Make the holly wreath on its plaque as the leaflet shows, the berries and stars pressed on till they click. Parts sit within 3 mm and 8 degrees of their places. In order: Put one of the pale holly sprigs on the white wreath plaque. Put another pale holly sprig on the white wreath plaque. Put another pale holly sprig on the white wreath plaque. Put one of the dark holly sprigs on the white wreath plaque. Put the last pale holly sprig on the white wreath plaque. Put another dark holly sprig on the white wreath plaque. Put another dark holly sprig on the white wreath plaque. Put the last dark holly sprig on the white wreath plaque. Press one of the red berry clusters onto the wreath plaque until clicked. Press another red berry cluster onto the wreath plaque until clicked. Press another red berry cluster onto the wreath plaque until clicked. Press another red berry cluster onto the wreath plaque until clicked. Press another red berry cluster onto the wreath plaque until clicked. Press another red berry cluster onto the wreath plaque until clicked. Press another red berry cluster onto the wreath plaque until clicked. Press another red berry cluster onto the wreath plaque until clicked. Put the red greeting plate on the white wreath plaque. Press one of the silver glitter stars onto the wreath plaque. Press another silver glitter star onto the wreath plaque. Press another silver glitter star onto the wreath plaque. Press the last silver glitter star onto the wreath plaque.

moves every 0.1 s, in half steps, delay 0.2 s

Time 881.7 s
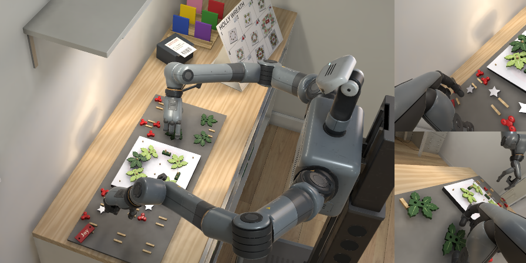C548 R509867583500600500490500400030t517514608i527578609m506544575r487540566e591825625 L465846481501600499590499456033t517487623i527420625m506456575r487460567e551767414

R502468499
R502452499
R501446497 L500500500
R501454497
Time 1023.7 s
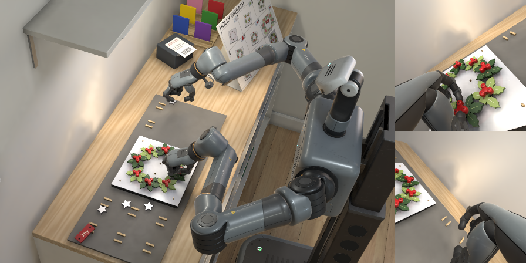C548 R507841596501600500400501509018t517522608i526570609m506544575r487540567e613807639 L508857530501600500599499489008t517472607i525438609m506455563r486457557e530803436

L500508500
L500506500
L500504500
L500504500
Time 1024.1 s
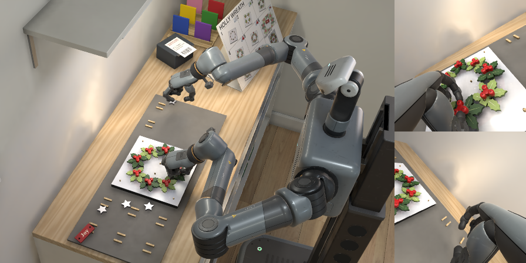C548 R507841596501600500400501509018t517522608i526570609m506544575r487540567e613807639 L508858530502600506600499492008t517472607i525438609m506455563r486457557e531805434

L502506499
hold
hold
hold
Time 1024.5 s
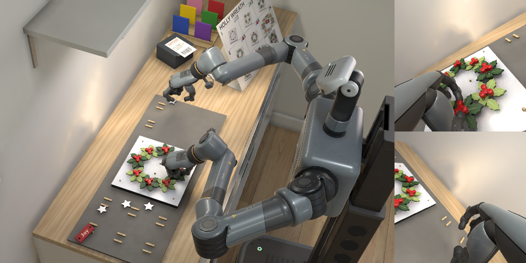C548 R507841596501600500400501509018t517522608i526570609m506544575r487540567e613807639 L508859530502600506600499492008t517472607i525438609m506455563r486457557e531805434

hold
L500504500
L500508500
L500510500
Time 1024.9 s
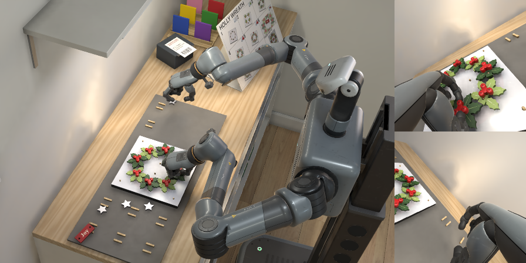C548 R507841596501600500400501509018t517522608i526570609m506544575r487540567e613807639 L508859530502600506600499492008t517472607i525438609m506455563r486457557e531805434

L500510500
hold
hold
L499504498
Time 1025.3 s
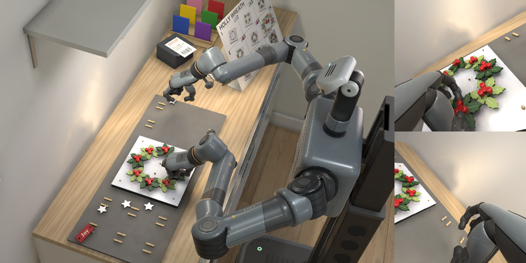C548 R508841596500600500400500509018t517522608i526570609m506544575r487540567e613807639 L508860530501600506600499492008t517472607i525439608m506455563r486457557e531806434

L499502498
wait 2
Rt500502500i500499500 L499502498t501498499i500503499
Rt501504499i500496499m500500498r500500498 Lt500500499i500501500
Rt500501500i500499500m500501500r500500501 Lt500501500i500499500
Rt500503499i500497499m500500499r500500499 Lt500502500i500499500
Rt500499500i500501500m500500501r500500501 Lt500503500i500498500
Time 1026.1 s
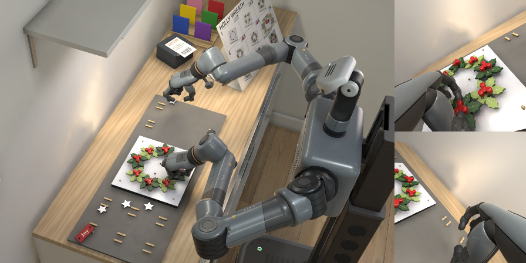C548 R507841596501600500400501509015t518524607i526568609m506544574r487540566e613807639 L508860530502600506600499492010t517473607i525437609m506455563r486457557e531806434

Lt500503501i500497500
Lt500507501i501491500m500501504r500501504
Lt500508501i501490500m500501507r500502506
Lt500508501i501491500m500502508r500502507
Lt500505500m500500506r500501505
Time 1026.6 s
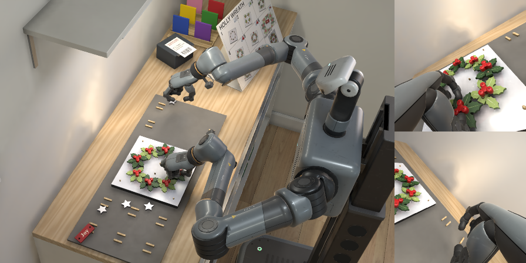C548 R507841596501600500400501509016t518524607i526568608m506544575r487540566e613807639 L508860530502600506600499492016t517477607i526432608m506456565r487458559e531806434

R499502503500504500500 L501494502i500501500m500500505r500500504
R499504512500512500500 L501482502m500499503r500500503
R497516533500532500500 L497466499t501498500i500503500
R491536561500560500500 L491452491500502500500t500496500
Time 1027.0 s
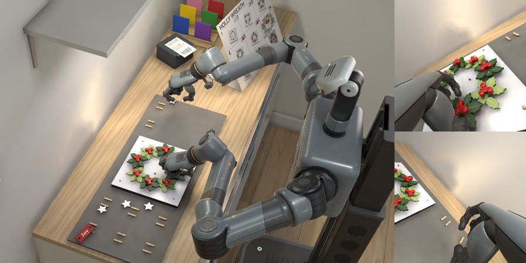C548 R507841598501600500401501513016t518524607i526568608m506544575r487540567e613807639 L508858530502600506600499492025t517483607i526427609m506457574r487459566e531805434

R487554585500582500500e485526492 L473446478503506501500t500496500
R487566597500592500500e476532488 L449452457503508501500t500497500
R488570591501586502500e471540483 L428466438502510499500
R492570572503570501500e470538481 L415484427502512499500
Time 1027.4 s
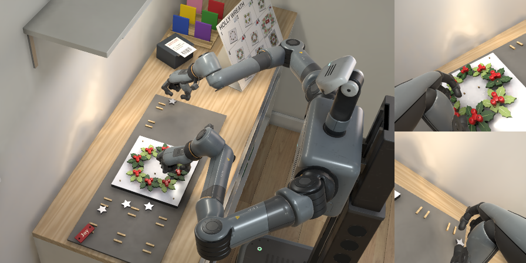C548 R504850613501600499417501556016t518524607i526568608m506544575r487540567e611811638 L504849527502600507599499489021t517480607i526429608m506456575r487460567e532801431

R495560547502546499500 L409494423504514500500
R498544521503522501500 L410498420504514500500
R502528504 L410502420504512500500e533476463
L404502421505512502500
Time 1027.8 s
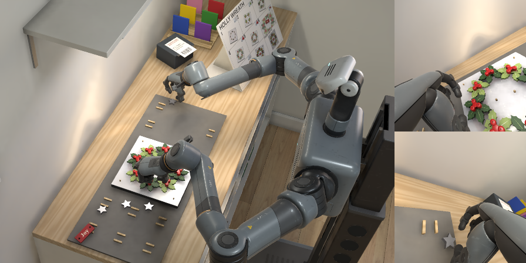C548 R502865627500600499450501587016t518524607i526568608m506544575r487540567e605819634 L483846509503600509598499479020t517479607i526429608m506456575r487460567e542793415

R500502500500500500500 L400502423504512503500
L398506424503512501500
L403516424504512500500
L408532421504514500500
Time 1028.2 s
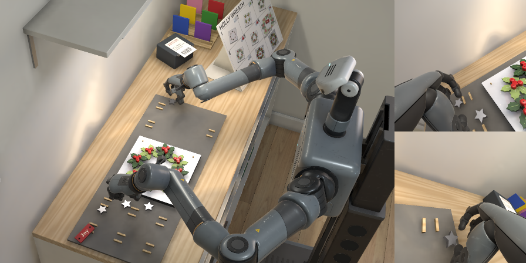C548 R502866628500600500451500587016t518524607i526568608m506544575r487540567e605820634 L464846494504599511596500471019t517479607i526429608m506456575r487460567e545791412

L414548425503512501500
L417558430503510501500
L433558444501508502500
L460546466500506500500
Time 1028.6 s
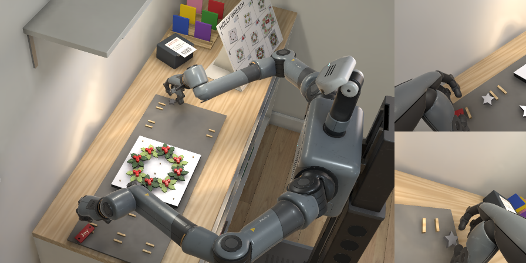C548 R502866627500600500451500587016t518524607i526568608m506544575r487540567e605820634 L441856476506599514592500461019t517479607i526429608m506456575r487460567e541796417

L485528483
hold
L500500500499500503500
hold
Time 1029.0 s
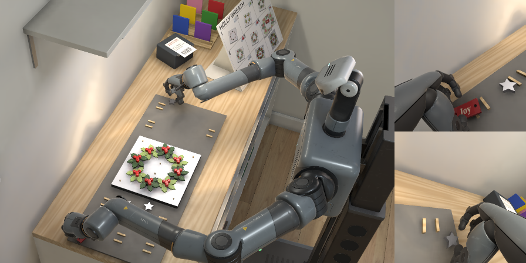C548 R502866628500600500451500587016t518524607i526568608m506544575r487540567e605820634 L436863471507599515591500458019t517479607i526429608m506456575r487460567e538801421

hold
R499504498 L500504500
R496506497 L499508498503500501500
R496508497 L499512498
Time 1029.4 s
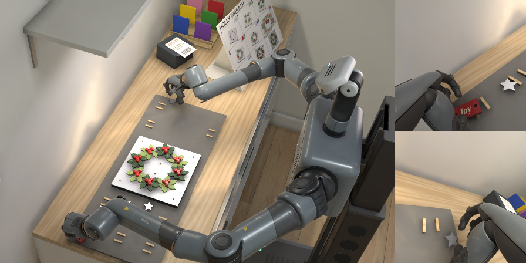C548 R502866627500600500451500587016t518524607i526568608m506544575r487540567e605820634 L436863471506599514591501458019t517479607i526429608m506456575r487460567e538801421

R496510497 L499514498501502502500
R499512498 L499514498501500502500
R500512500 L501512497
R501508502 L501508497
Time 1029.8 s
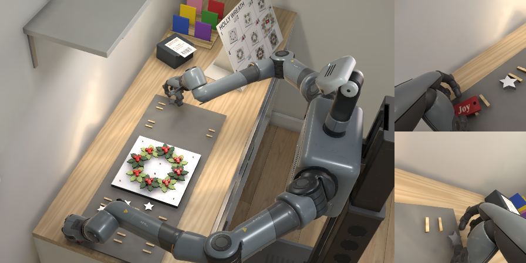C548 R501869627500600500451500587016t518524607i526568608m506544575r487540567e605821634 L436866471505599516591502458019t517479607i526429608m506456575r487460567e538802421

R501504502
L500500500
R502500499
hold
R500500500
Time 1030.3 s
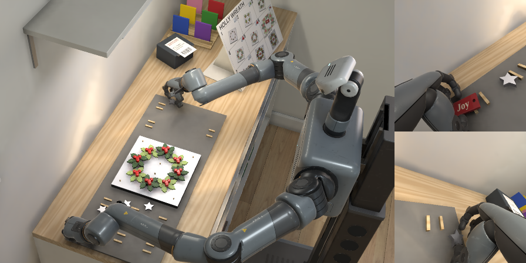C548 R501870627500600500451500587016t518524607i526568608m506544575r487540567e605822634 L436867470505599516591503458019t517479607i526429608m506456575r487460567e538803421

Rt500502500i500498500 Lt500499500i500502500
Rt500505500i500496500 Lt500496500i500504500
Li500504500
Ri500496500 Lt500496500i500504500
Ri500496500 Li500504500
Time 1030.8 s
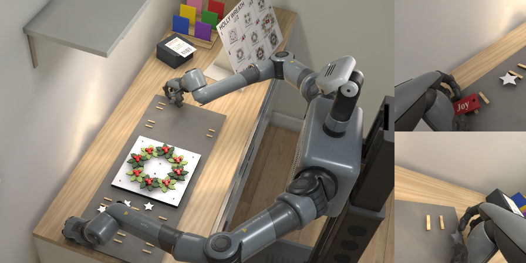C548 R502870627500600500451500587012t518526607i526566608m506544575r487540567e605822633 L436867470505599516591502458016t517477608i526431608m506456575r487460567e538803421

Rt500501500i500496500 Lt500498500i500504500
R500500500499500498500t500502500i500496500 Lt500502500i500501500
Rt500503500i500496500 Lt500500499i500502499m500500499r500500499
Ri500496500 Lt501497498i500503498m500500497r500500497
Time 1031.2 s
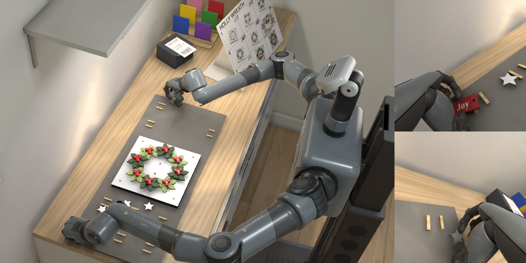C548 R502870627500600500451500587007t518529607i525561608m506544575r487540567e605822633 L436867470504599516591503458012t517474608i526435609m506456575r487460567e538803421

Rt500499500i500500501 Lt501495498i500504498
Rt500501499i500498499m500500499r500500499 Lm500500497r500500497
Rt501504498i500496497m500500497r500500497 Lt500495499i500505499m500500497r500500497
Li499506498m500500497r500500497
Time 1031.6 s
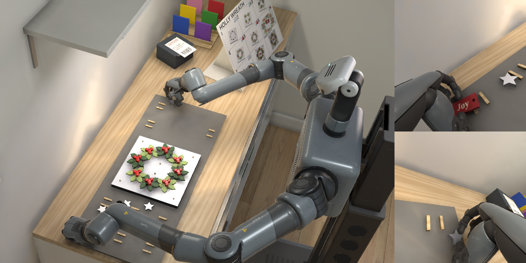C548 R502870627501600499451501587006t517530608i525560609m506544575r487540567e604822633 L436867470504599516591503458012t518474607i526435608m506456572r487459564e538803421

Rt500503499i500497498m500500497r500500497 Lt500495499m500500497r500500497
Rt500504499i499495498m500500497r500500497
Rm500500497r500500497 Lt500494498i499507498m500500497r500499497
Rt501505499m500500497r500500497
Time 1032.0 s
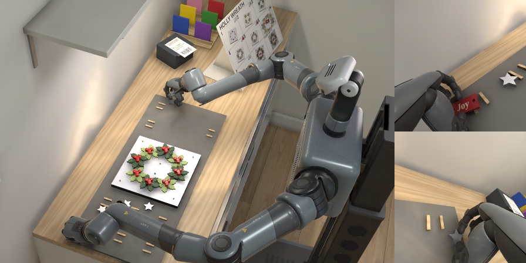C548 R502870627501600499451501587005t517530607i525559609m506544571r487540563e605822633 L436867470504599516591503458011t517474608i526435609m506456568r487459560e538803421

Rt501503499i500497499m500500497r500500497 L500500500
Rm500500497r500501498 L503490501t501494498m500500497r500499498e501486497
Rm500500499 L507476505
Rr500501500 L518458522498498501500
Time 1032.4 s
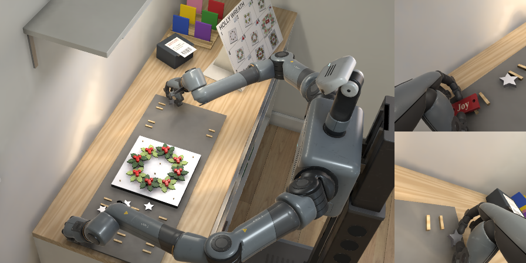C548 R502870627501600499451501587005t517530607i525559609m506544567r487540559e605821633 L436866470505599516591502458011t517474608i526435609m506456565r487458558e538802421

L533448542497496499500
L549450560494492496500
L561462572491490496500
L569478582492490497500
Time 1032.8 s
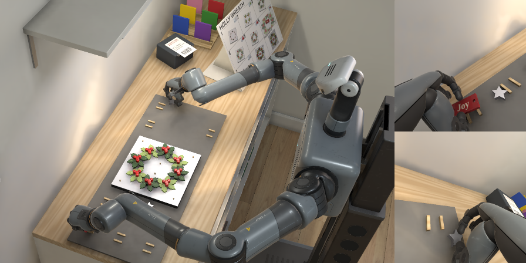C548 R502870627501600499451501587005t517530607i525559609m506544567r487541559e604821633 L443856478505599513592501461011t517474608i526435610m506456563r486458557e540796417

L570492585492490497500
L571498587491488496500
L570498588491488496500e481502523
L571500590491488496500e474500533
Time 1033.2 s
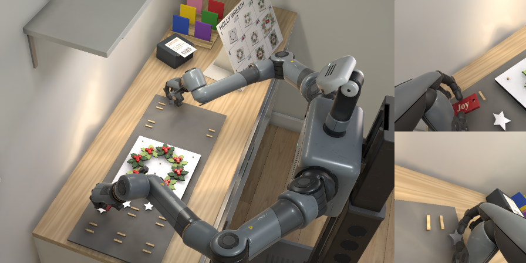C548 R502870627501600499451501587005t517530607i525559609m506544567r487541559e604821633 L458853496506600507595497469011t517474608i526435610m506456563r486458557e540795418

L571502590491490496500
L571502587493490495500
L571504587493488495500
L571502585491488496500
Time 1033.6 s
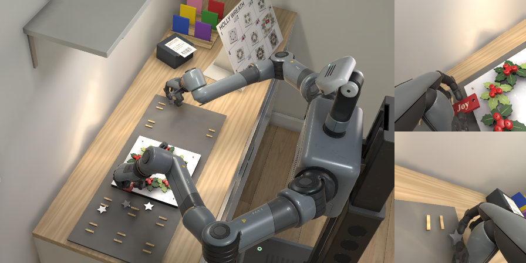C548 R502870627501600499451501587005t517530607i525559609m506544567r487541559e605822633 L473853515508600501597492478011t517474608i526435610m506456563r486458557e534796427

L566504581491490496500e469506572
L552514568493492495500e476506566
L539526550495494496500
Rr500500501 L524530528
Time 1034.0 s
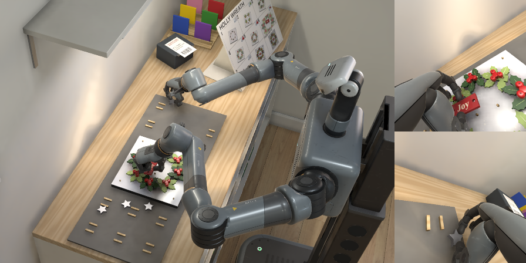C548 R502870627501600499451501587005t517530607i525559609m506544567r487541559e604822633 L486854531511599497598489486011t517474608i526436610m506456563r486458557e529798438

Rt501504499i500496498 L509526509
Rt501503499i500497498 L503514501
hold
L500500500
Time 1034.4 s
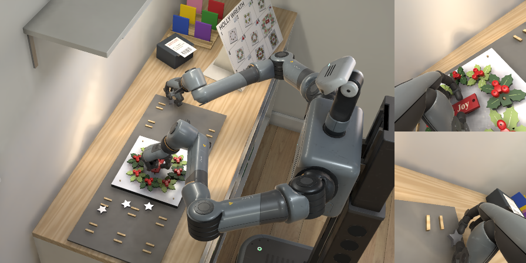C548 R502870627501600499451501587005t517530607i525559609m506544567r487541560e605822633 L491860536513599495598487488011t517474608i526436610m506456563r486458557e527801445

hold
Rm500500501
L501500497503504505500
L501500497505508511500
L500502496
L501504497
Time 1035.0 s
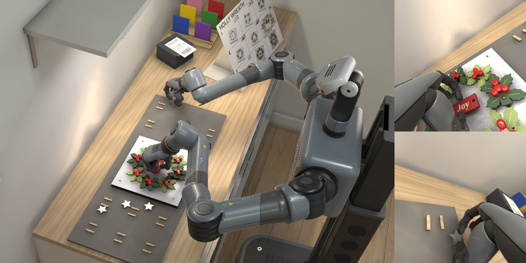C548 R502870627501600499451501587005t517530607i525559609m506544568r487541560e605822633 L491860536510599497598490486011t517474608i526436610m506456563r486458557e527802443

L500504500
L498506501
L498508501
L500510500
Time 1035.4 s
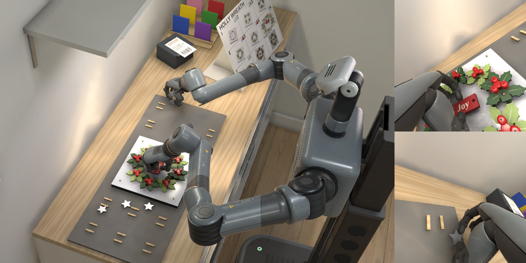C548 R502870627501600499451501587005t517530607i525559609m506544568r487541560e605822633 L491861535508600498598492484011t517474608i526436610m506456563r486458557e528802442

hold
Lt501495499i499507496m500499500r500499500
hold
hold
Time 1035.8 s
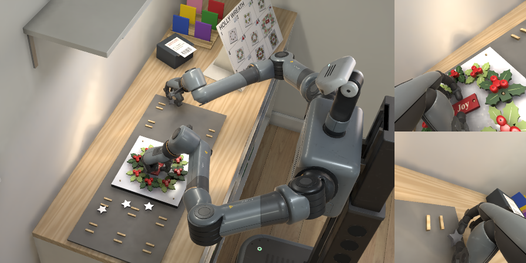C548 R502870627501600499451501587005t517530607i525559609m506544568r487541560e605822633 L490862536508600498598492484011t517473608i526435610m506456563r486458557e528803443

Lt501497499i500503498
Lt500500499i500500501m500501500r500501500
Lt500501500i500499501
Lt500502500i500498501
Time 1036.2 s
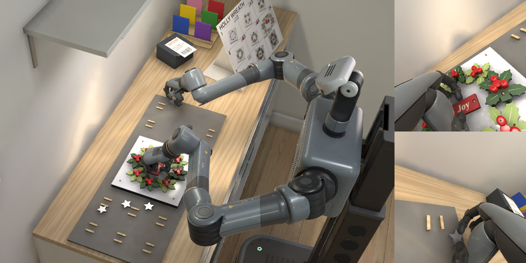C548 R502870627501600499451501587005t517530607i525559609m506544568r487541560e605822633 L490862536508600498598492484011t517474608i526436609m506455563r486457557e528803443

Lt500503500i500497500
Li500497500
L500500500t500501500i500497500m500500505r500501504
Li500498499m500500506r500501505
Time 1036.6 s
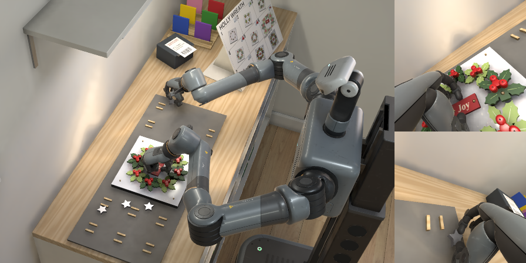C548 R502870627501600499451501587005t517530607i525559609m506544568r487541560e605822633 L491862536508600498598492484014t517475608i526434610m506456563r486458557e528803443

R500494500 L499494498m500499507r500500506
R499482498500498500500 L498482496m500500506r500501506
R490468485501488502500 L487468488501504502500m500500505r500501505
R479460464500474500500 L469456471501508502500
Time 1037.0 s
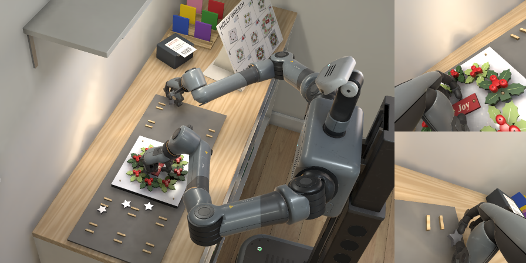C548 R502869627501600499451501587005t517530607i525559609m506544568r487541560e604821634 L491862535508600498598492484016t517476608i526431609m506456570r487459562e528802442

R465462435500454500500e481482498 L449458449501512502500m500500502e514466457
R451470408498436501500e475484495 L430472428501516502500r500500501e521468444
R445482393498424501500 L418488414502518504500e527482439
R444496385500420500500t501504499i500496498m500500499 L414498407502520504500e528490441
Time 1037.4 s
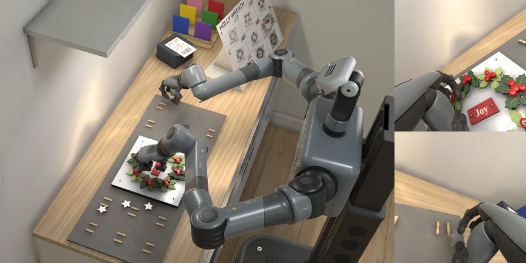C548 R496861616501600500430501571005t517530607i525559609m506544568r487541560e601818633 L482853528506600498597493477016t517476608i526431609m506456574r487460566e531796433

R444502381500418500500m500500498r500501499e475502486 L414506407502520504500e526490455
R443502379498418501500t501505499i500495498m500500497r500501498e445506467 L414514411502520504500e519494468
R442502386498422501500t501506498i500494497e437502460 L416522419502520504500e511502483
R444508394498426501500m500501498r500501498 L421534428502518504500e502508495
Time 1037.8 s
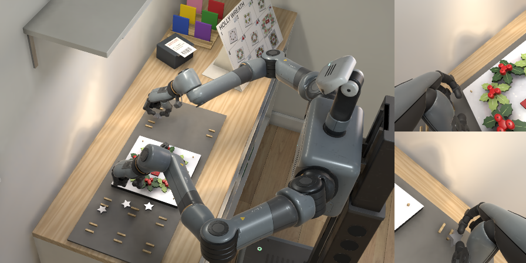C548 R485860590501600500402501519005t517530607i525559609m506544566r487542560e590818628 L464853508504600498593496463016t517476608i526431609m506456575r487460567e536794423

R455510420498442501500 L436540445502514504500
R474510453498466501500 L459536469
R489508479498484501500m500500499r500500499 L481524489499504503500
Rt501505498
